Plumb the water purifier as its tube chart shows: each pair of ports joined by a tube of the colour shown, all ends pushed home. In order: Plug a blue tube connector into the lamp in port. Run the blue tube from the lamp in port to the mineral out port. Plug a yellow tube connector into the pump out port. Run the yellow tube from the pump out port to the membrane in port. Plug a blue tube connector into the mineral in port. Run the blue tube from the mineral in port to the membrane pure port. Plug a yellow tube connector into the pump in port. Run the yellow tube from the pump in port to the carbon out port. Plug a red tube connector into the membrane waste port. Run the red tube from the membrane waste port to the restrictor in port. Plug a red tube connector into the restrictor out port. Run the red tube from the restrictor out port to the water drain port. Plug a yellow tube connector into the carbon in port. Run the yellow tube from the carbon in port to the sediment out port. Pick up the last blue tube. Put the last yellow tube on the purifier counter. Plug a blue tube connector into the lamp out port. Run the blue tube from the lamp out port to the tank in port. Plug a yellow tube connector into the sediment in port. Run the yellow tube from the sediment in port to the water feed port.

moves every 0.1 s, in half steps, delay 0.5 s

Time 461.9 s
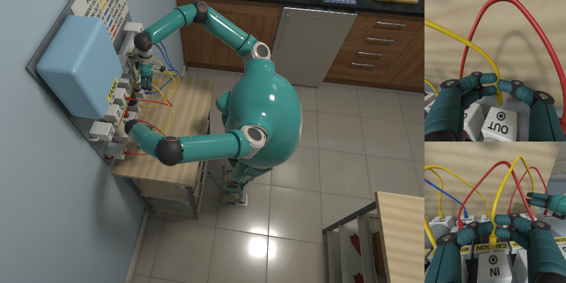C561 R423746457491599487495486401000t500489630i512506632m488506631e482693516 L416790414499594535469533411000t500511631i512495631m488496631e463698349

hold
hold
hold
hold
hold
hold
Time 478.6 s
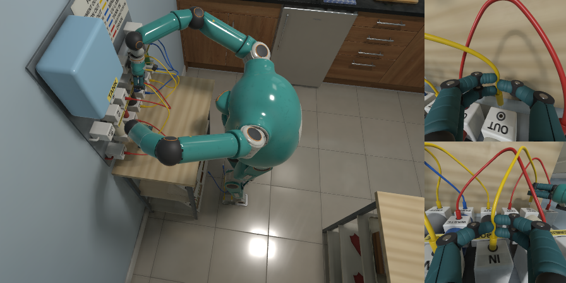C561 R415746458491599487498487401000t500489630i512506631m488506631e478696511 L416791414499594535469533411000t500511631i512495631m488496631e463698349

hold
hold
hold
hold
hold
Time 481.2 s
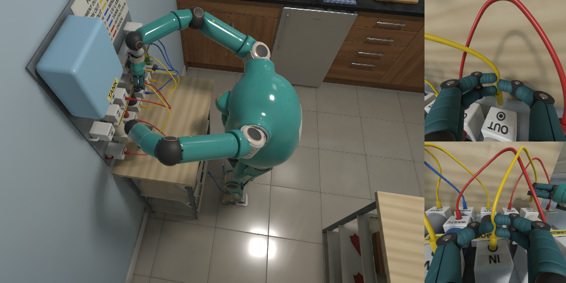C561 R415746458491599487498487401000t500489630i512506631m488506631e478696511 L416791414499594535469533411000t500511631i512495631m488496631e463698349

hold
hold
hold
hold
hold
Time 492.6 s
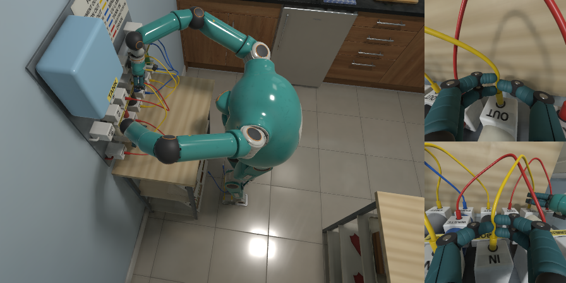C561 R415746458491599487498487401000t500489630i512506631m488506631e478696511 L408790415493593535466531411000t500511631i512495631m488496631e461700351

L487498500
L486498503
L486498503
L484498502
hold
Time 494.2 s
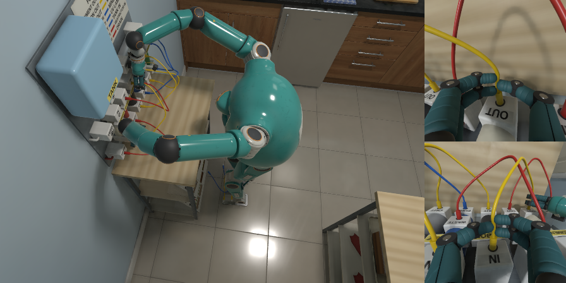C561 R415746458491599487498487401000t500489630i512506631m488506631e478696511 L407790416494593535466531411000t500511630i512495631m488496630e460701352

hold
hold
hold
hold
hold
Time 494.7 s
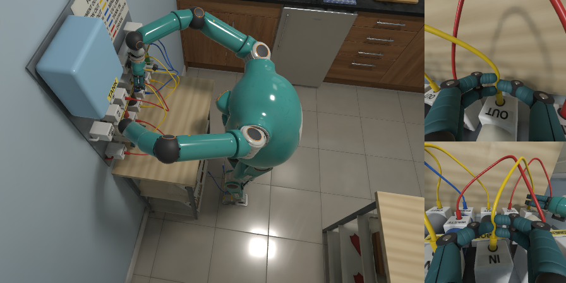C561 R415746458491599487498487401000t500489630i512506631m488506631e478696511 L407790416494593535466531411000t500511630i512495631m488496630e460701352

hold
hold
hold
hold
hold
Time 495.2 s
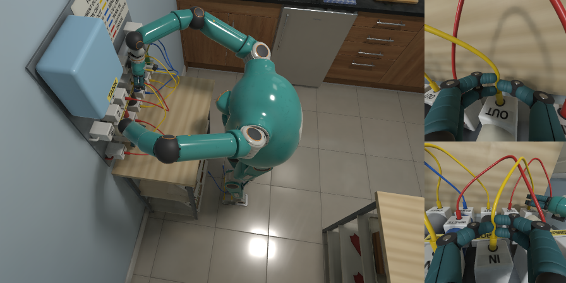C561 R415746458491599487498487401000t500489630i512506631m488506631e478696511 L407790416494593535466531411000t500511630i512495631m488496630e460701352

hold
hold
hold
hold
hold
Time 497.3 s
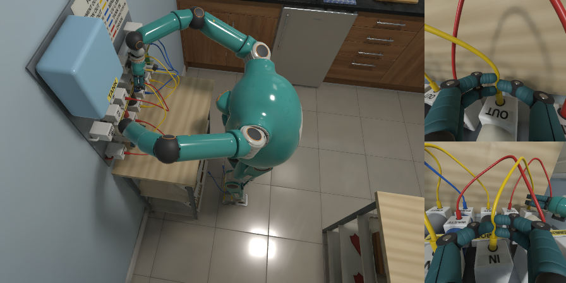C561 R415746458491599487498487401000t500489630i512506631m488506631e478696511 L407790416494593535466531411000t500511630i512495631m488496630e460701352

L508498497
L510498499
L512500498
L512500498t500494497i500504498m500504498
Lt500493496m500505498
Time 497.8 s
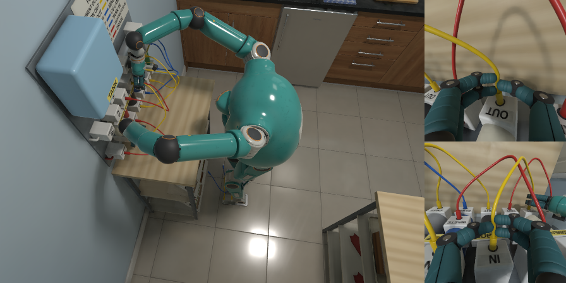C561 R415746458491599487498487401000t500489630i512506631m488506631e478696511 L407790415493593535466531411000t500511631i512495631m488496631e461700351

L508502499i500505497m500505497
L506502500t500492495i500506497
hold
hold
hold
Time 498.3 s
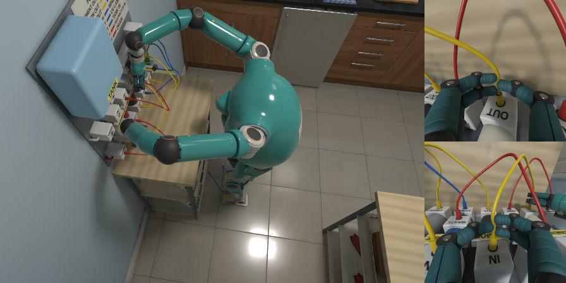C561 R415746458491599487498487401000t500489630i512506631m488506631e478696511 L408790415492593536466531411000t500511631i512494631m488496631e462699350

hold
hold
hold
hold
Lm500505497
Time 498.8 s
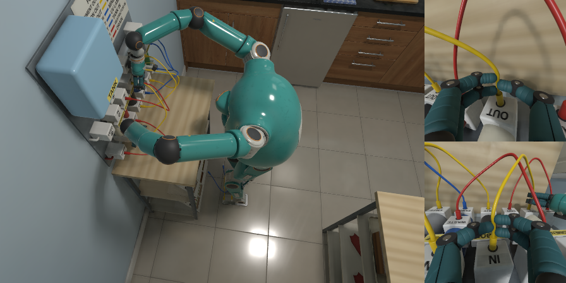C561 R415746458491599487498487401000t500489630i512506631m488506631e478696511 L408790415493593535466531411000t500511631i512495631m488496631e461699350

hold
hold
hold
hold
hold
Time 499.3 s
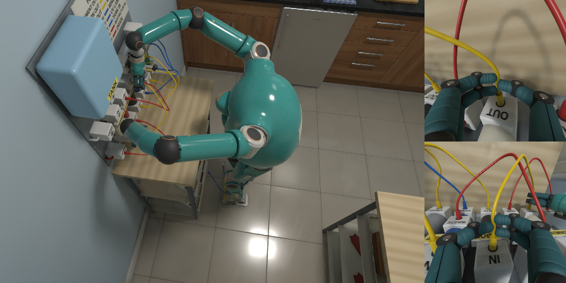C561 R415746458491599487498487401000t500489630i512506631m488506631e478696511 L408790415493593535466531411000t500511631i512495631m488496631e461699350

hold
hold
hold
hold
hold
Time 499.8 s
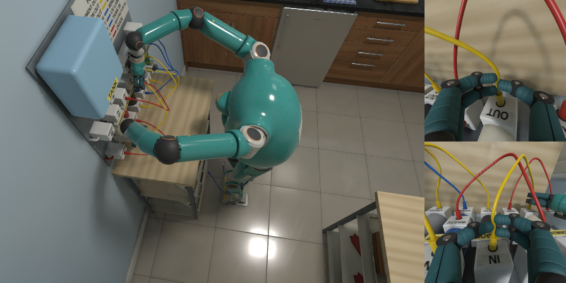C561 R415746458491599487498487401000t500489630i512506631m488506631e478696511 L408790415493593535466531411000t500511631i512495631m488496631e461699350

hold
hold
Li500505497
hold
hold
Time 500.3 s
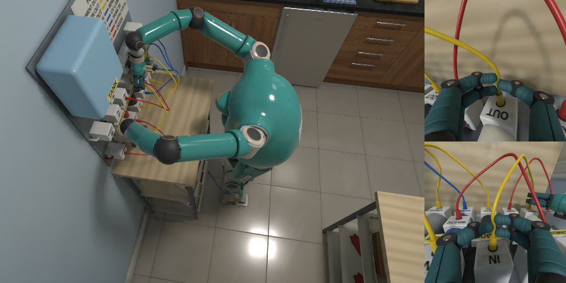C561 R415746458491599487498487401000t500489630i512506631m488506631e478696511 L408790415493593535466531411000t500511631i512495631m488496631e461699350

hold
hold
hold
hold
hold
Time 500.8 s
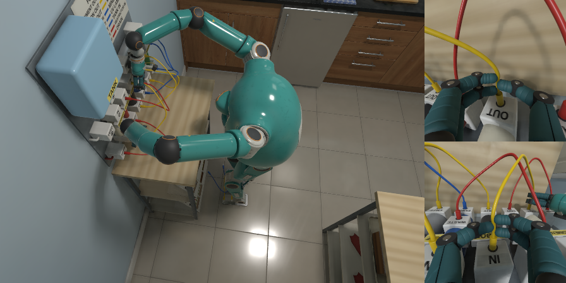C561 R415746458491599487498487401000t500489630i512506631m488506631e478696511 L408790415493593535466531411000t500511631i512495631m488496631e461699350

hold
hold
hold
hold
hold
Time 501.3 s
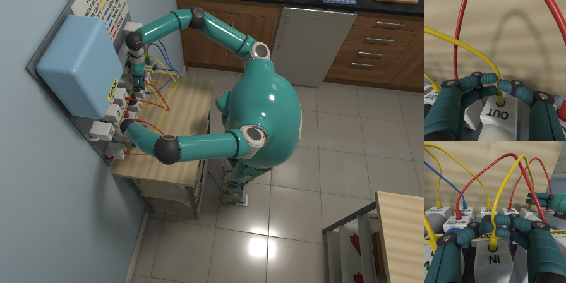C561 R415746458491599487498487401000t500489630i512506631m488506631e478696511 L408790415493593535466531411000t500511631i512495631m488496631e461699350

hold
hold
hold
hold
hold
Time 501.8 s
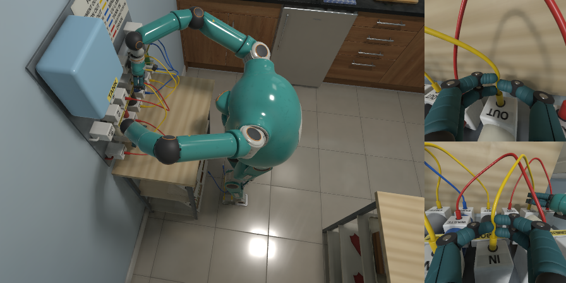C561 R415746458491599487498487401000t500489630i512506631m488506631e478696511 L408790415493593535466531411000t500511631i512495631m488496631e461699350

hold
hold
hold
hold
hold
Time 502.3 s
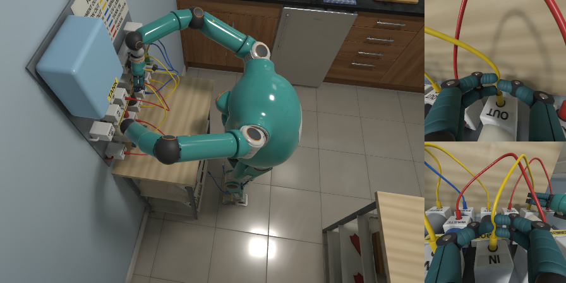C561 R415746458491599487498487401000t500489630i512506631m488506631e478696511 L408790415493593535466531411000t500511631i512495630m488496631e461699350

hold
hold
hold
hold
hold
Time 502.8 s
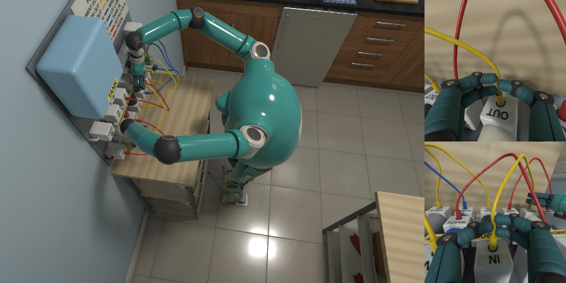C561 R415746458491599487498487401000t500489630i512506631m488506631e478696511 L408790415493593535466531411000t500511631i512495630m488496631e461699350

hold
hold
hold
hold
hold
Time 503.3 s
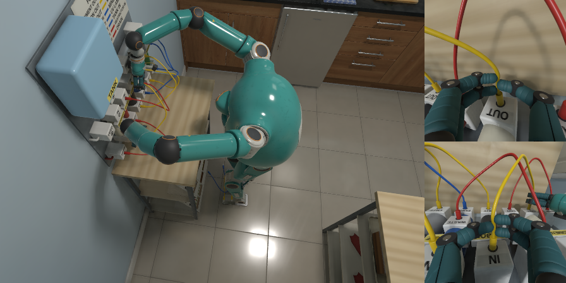C561 R415746458491599487498487401000t500489630i512506631m488506631e478696511 L408790415493593535466531411000t500511631i512495631m488496631e461699350

hold
hold
hold
hold
hold
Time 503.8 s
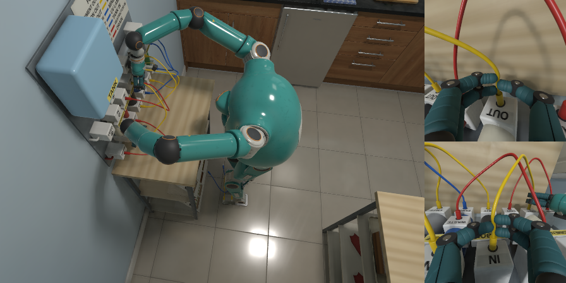C561 R415746458491599487498487401000t500489630i512506631m488506631e478696511 L408790415493593535466531411000t500511631i512495631m488496631e461699350

hold
hold
hold
hold
hold
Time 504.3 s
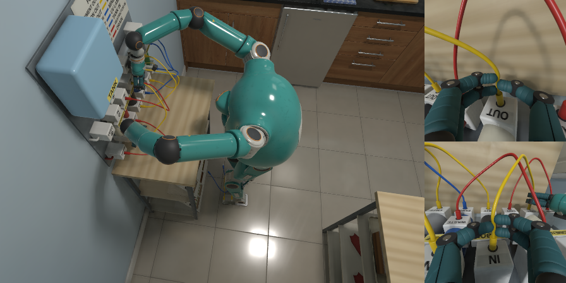C561 R415746458491599487498487401000t500489630i512506631m488506631e478696511 L408790415493593535466531411000t500511631i512495631m488496631e461699350

hold
hold
hold
hold
hold
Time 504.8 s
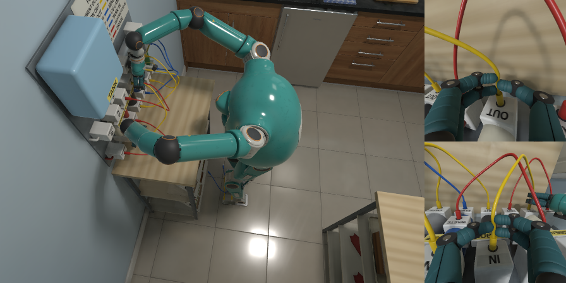C561 R415746458491599487498487401000t500489630i512506631m488506631e478696511 L408790415493593535466531411000t500511631i512495631m488496631e461699350

hold
hold
hold
hold
hold
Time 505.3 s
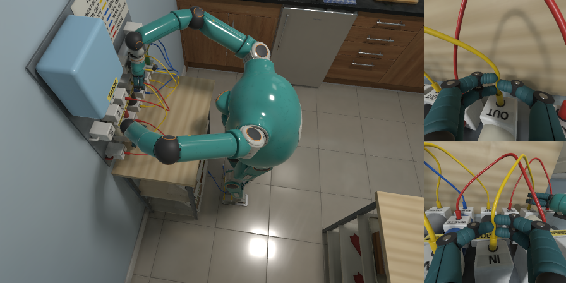C561 R415746458491599487498487401000t500489630i512506631m488506631e478696511 L408790415493593535466531411000t500511631i512495631m488496631e461699350

hold
hold
hold
hold
hold
hold
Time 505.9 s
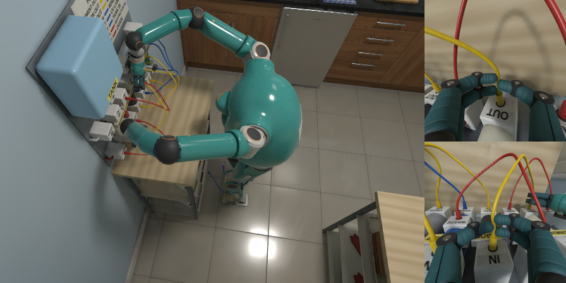C561 R415746458491599487498487401000t500489630i512506631m488506631e478696511 L408790415493593535466531411000t500511631i512495631m488496631e461699350

hold
hold
hold
hold
hold
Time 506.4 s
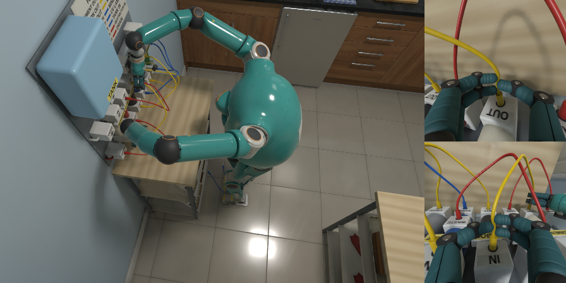C561 R415746458491599487498487401000t500489630i512506631m488506631e478696511 L408790415493593535466531411000t500511631i512495631m488496631e461699350

hold
hold
hold
hold
hold
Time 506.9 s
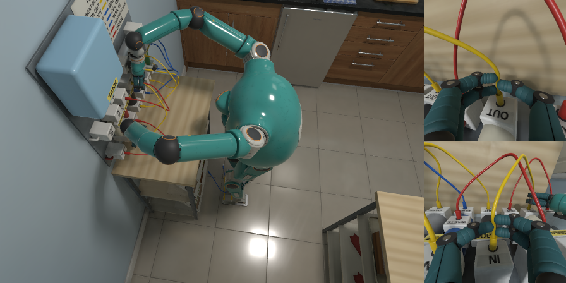C561 R415746458491599487498487401000t500489630i512506631m488506631e478696511 L408790415493593535466531411000t500511631i512495630m488496631e461699350

hold
hold
hold
hold
hold
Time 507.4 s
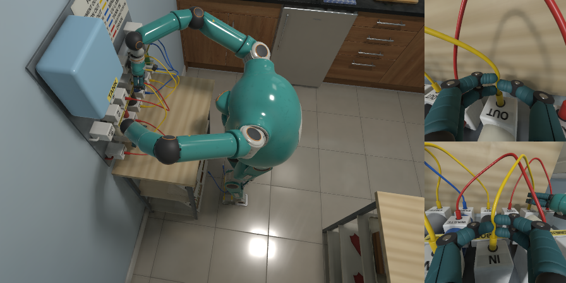C561 R415746458491599487498487401000t500489630i512506631m488506631e478696511 L408790415493593535466531411000t500511631i512495631m488496632e461699350

hold
hold
hold
hold
hold
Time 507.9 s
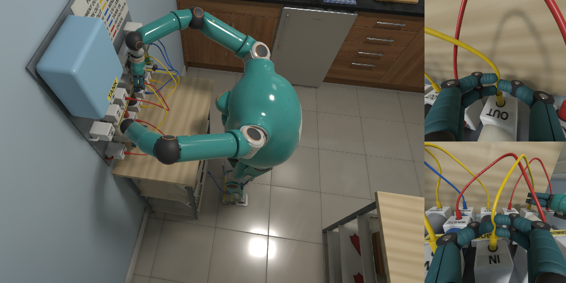C561 R415746458491599487498487401000t500489630i512506631m488506631e478696511 L408790415493593535466531411000t500511631i512495631m488496632e461699350

hold
hold
hold
hold
hold
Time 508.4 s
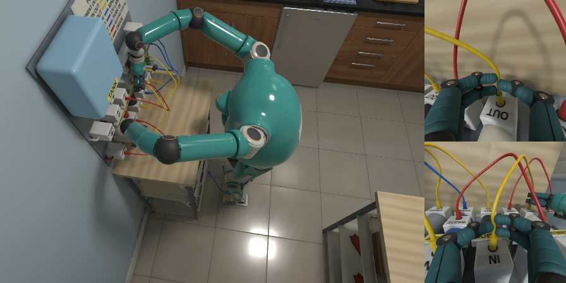C561 R415746458491599487498487401000t500489630i512506631m488506631e478696511 L408790415493593535466531411000t500511631i512495630m488496632e461699350

hold
hold
hold
hold
hold
hold
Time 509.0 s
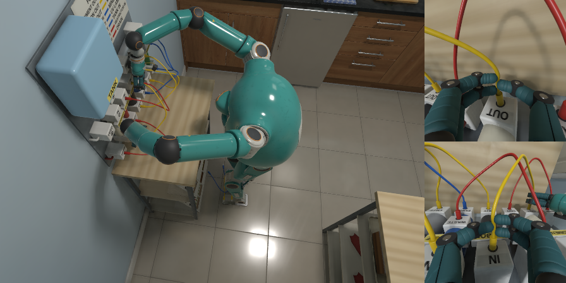C561 R415746458491599487498487401000t500489630i512506631m488506631e478696511 L408790415493593535466531411000t500511631i512495631m488496632e461699350

hold
hold
hold
hold
hold
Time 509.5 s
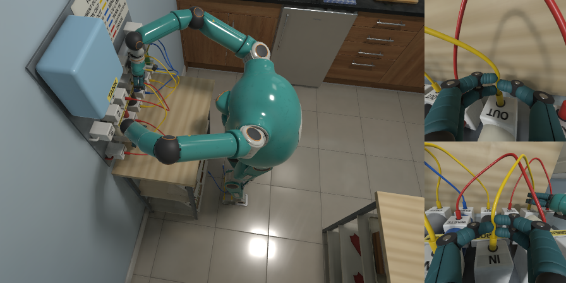C561 R415746458491599487498487401000t500489630i512506631m488506631e478696511 L408790415493593535466531411000t500511631i512495631m488496632e461699350

hold
hold
hold
hold
hold
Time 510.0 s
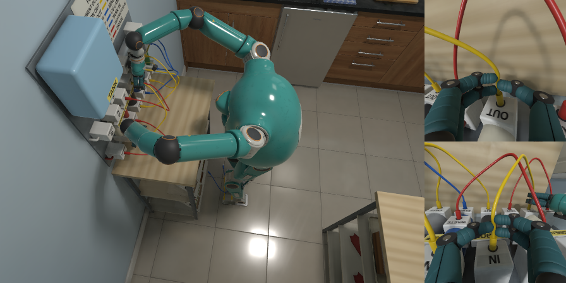C561 R415746458491599487498487401000t500489630i512506631m488506631e478696511 L408790415493593535466531411000t500511631i512495631m488496632e461699350

hold
hold
hold
hold
hold
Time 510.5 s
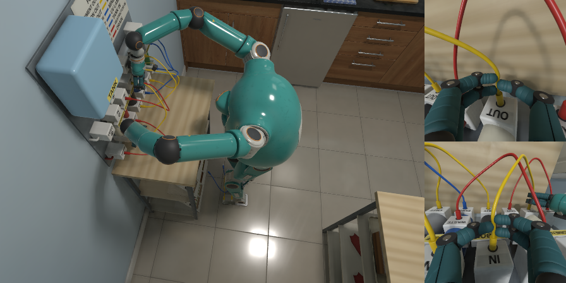C561 R415746458491599487498487401000t500489630i512506631m488506631e478696511 L408790415493593535466531411000t500511631i512495630m488496632e461699350

hold
hold
hold
hold
hold
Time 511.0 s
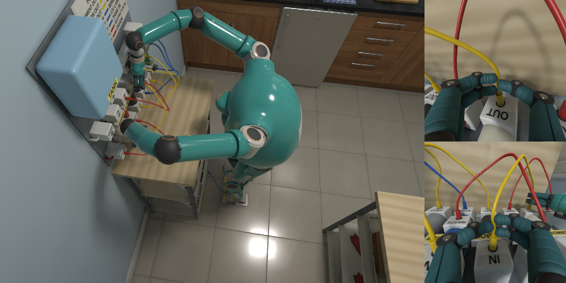C561 R415746458491599487498487401000t500489630i512506631m488506631e478696511 L408790415493593535466531411000t500511631i512495630m488496632e461699350

hold
hold
hold
hold
hold
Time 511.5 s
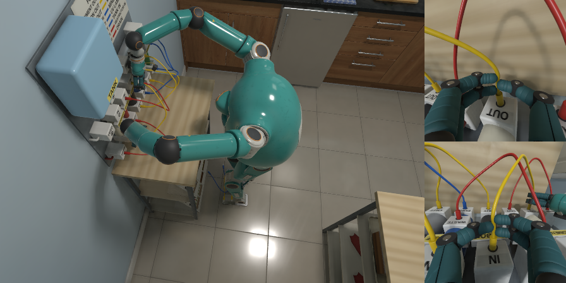C561 R415746458491599487498487401000t500489630i512506631m488506631e478696511 L408790415493593535466531411000t500511631i512495631m488496632e461699350

hold
hold
hold
hold
hold
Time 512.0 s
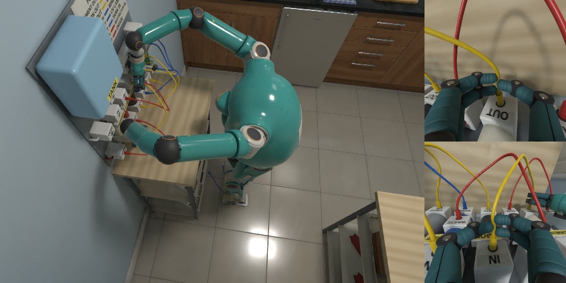C561 R415746458491599487498487401000t500489630i512506631m488506631e478696511 L408790415493593535466531411000t500511631i512495631m488496632e461699350

hold
hold
hold
hold
hold
hold
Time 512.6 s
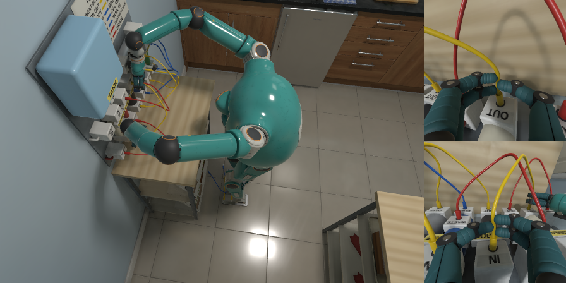C561 R415746458491599487498487401000t500489630i512506631m488506631e478696511 L408790415493593535466531411000t500511631i512495631m488496632e461699350

hold
hold
hold
hold
hold
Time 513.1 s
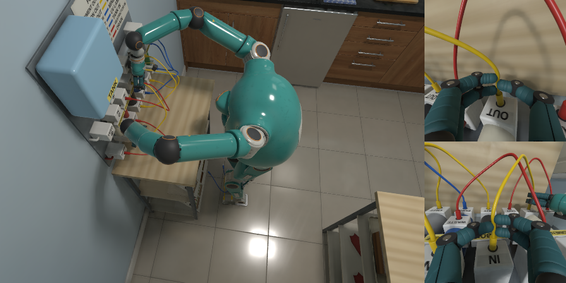C561 R415746458491599487498487401000t500489630i512506631m488506631e478696511 L408790415493593535466531411000t500511631i512495631m488496632e461699350

hold
R502498499 L502498499500500500500
hold
hold
hold
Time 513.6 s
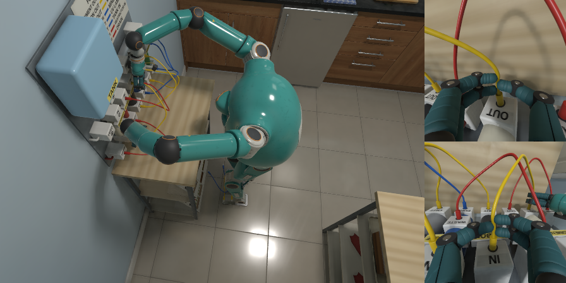C561 R415746458491599487498487401000t500489630i512506631m488506631e478696511 L408790415493593535466531411000t500511631i512495631m488496632e461699350

R502500499 L502500499
hold
hold
hold
hold
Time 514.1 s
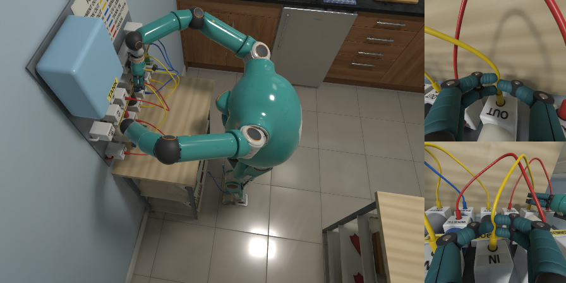C561 R414746458491599487498487401000t500489630i512506631m488506632e478696511 L408790415493593536466531411000t500511631i512495631m488496632e461699351

R504498499t500503497i500498498m500498497 L504500501t500496496i500501498m500501497
Rt500497499i500506499m500506499 L506502500t500502498i500493500m500493499
R504498501t500493499i500511499m500511499 Lt500507499i500488500m500487499
Rt500492500i500511500m500511500 Lt500508499i500488500m500486500
R504498499i500509500m500508500 Li500490500m500491500
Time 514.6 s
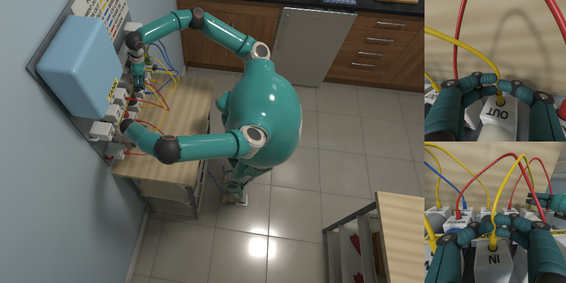C561 R414746458491599487498487401000t500489630i512506631m488506631e478697511 L408790415493593535466531411000t500511631i512495631m488496632e461699351

Ri500504500 Lt500503500i500493500
Rt500499500i500501500m500501500 Li500495500m500499500
Rt500498500i500502500m500503500 Lt500503500m500497500
Rt500497500m500503500 Li500499500
Lm500497500
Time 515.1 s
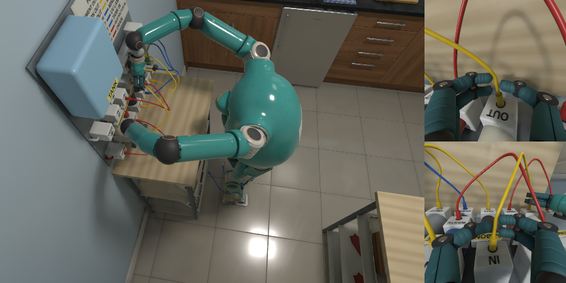C561 R415746458491599487498487401016t500482629i512516630m488516631e479696511 L409790415493593535466531411017t500518629i512484630m488484630e461699350

hold
R500498500i500501500 L499498498i500501500
R503486501 L502488495
R505472502 L507476491
R515458505502500499500 L512466487497502499500
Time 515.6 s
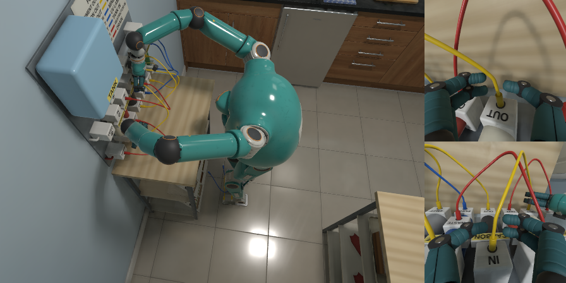C561 R415746458491599487498487401024t500479629i512520631m488520631e479696511 L409790415493593535466531411025t500522629i512478631m488480630e461699350

R526454508 L517460481
R543460514503500497500 L523454475495502498500
R558470520503498497500e530470536 L530454470495502498500e529478468
R566476523503498497500 L534458469493504498500e531486461
R566482525 L537460466493504498500
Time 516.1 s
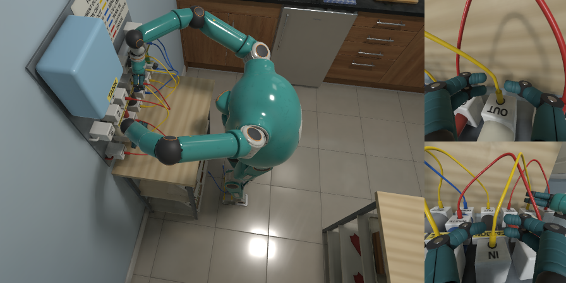C561 R416742458491599488498487401026t500477629i512521631m488521631e480694511 L410786414493593535466531411026t500522629i512479630m488479630e464696348

R568486525503500497500 L541462466492504496500
R569496527505498496500 L546472469490506495500e529488468
R569494527503498497500 L548468474490506497500e530494464
R569500527503500497500 L552470479490506497500
R569502527503498497500 L555468489489508500500
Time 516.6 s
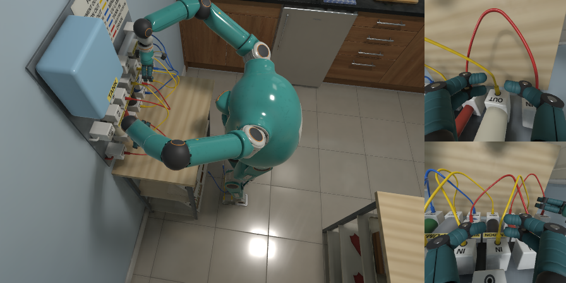C561 R430732463493599490499490401026t500477629i512521631m488521631e489686521 L417774406494595531464527411026t500522629i512479630m488479630e472690339

R567514527503498497500e537494538 L559476492489508498500
R562522527503500497500 L559478494489508498500
R562526527502500495500 L559478494489508500500e524492483
R561530527502498495500 L561480493489508500500
R561530527503498497500 L561482493491508499500
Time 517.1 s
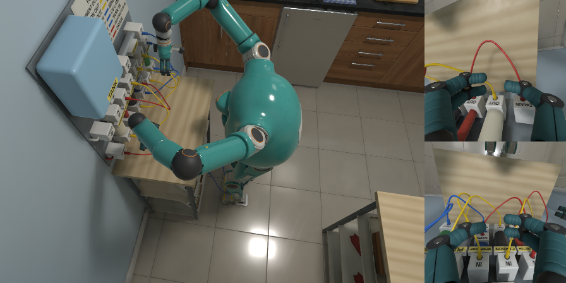C561 R450731470495600493499493400026t500477629i512521631m488521631e498685534 L431765398498597523460520411026t500522629i512479630m488479630e481687331

R559538528503498497500 L562488495490508497500
R555538529503498497500 L562486495489506500500
R550542529 L564488496489506500500e517500488
R547546526503498497500e527516529 L563490497491508499500e510510486
R538544523 L554494496493508498500
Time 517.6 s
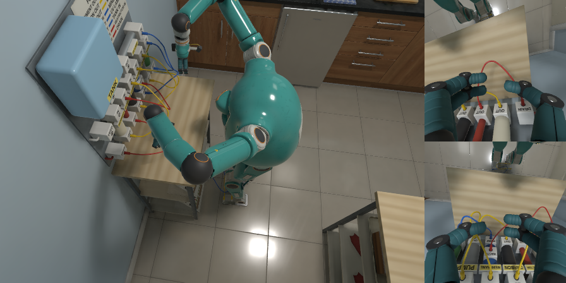C561 R467738477497600496501496400026t500477629i512521631m488521631e508685544 L447759396499599513453511413026t500522629i512479630m488479630e488684327

R529534517502500499500 L545492497494506500500
R520530514502500499500 L534498499
R512522511 L523500500496502499500
R506512504501500497500
L502500499499500498500
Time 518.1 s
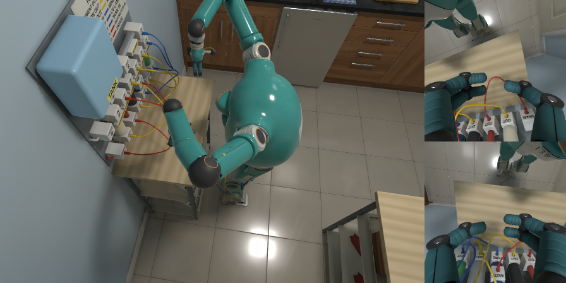C561 R482750485500600499502499400026t500477629i512521631m488521631e516690553 L465757394500600504447503415026t500522629i512479630m488479630e492684323

hold
hold
hold
hold
hold
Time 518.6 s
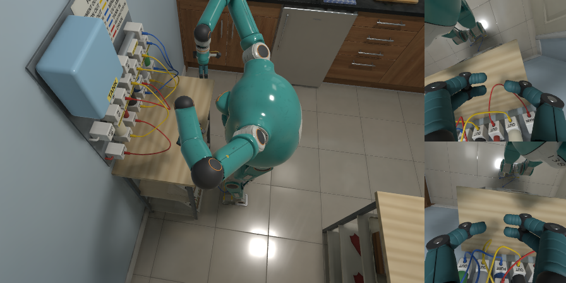C561 R486756487501600500502500400026t500477629i512521631m488521631e518692555 L471756394500600500445500417026t500522629i512479630m488479630e493683323

hold
hold
hold
hold
hold
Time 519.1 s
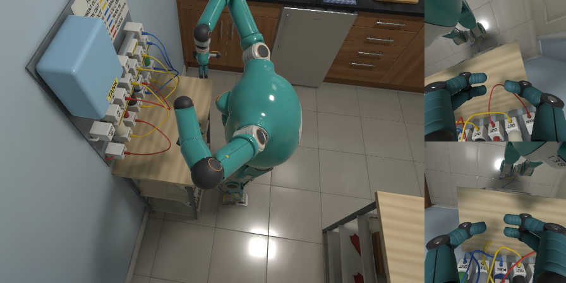C561 R486756487501600500502500400026t500477629i512521631m488521631e518692555 L471756393500600500445500416026t500522629i512479630m488479630e493683323

hold
hold
hold
hold
hold
